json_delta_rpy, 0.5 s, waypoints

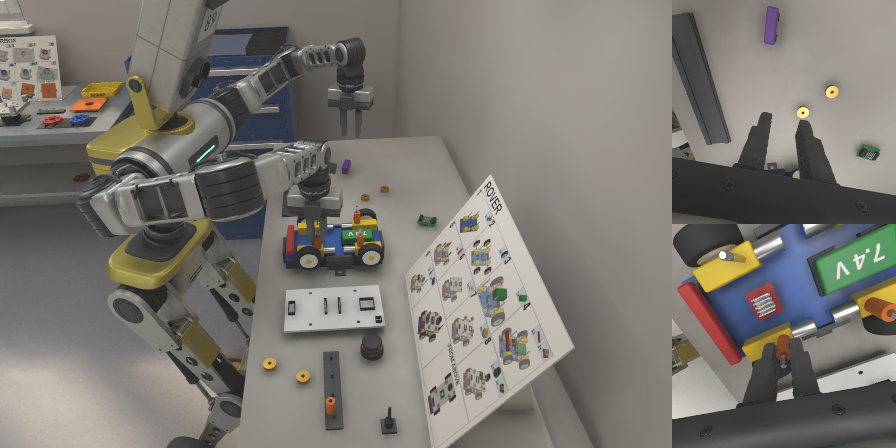R 349 15 87, 0 0 -100, 99 15 0, 14. L 330 360 181, 0 0 -100, 100 1 0, 26. Base. Camera 665 -789 753, -26 76 -59, 95 30 -3

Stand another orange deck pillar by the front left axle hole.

{"right": {"position": {"x": 0.0, "y": 0.1, "z": -0.1}, "grip": 0.23}, "left": {"position": {"x": 0.1, "y": 0.0, "z": 0.3}}, "base": {"forward": -0.1, "left": 0.0, "turn_left": 0.0}}
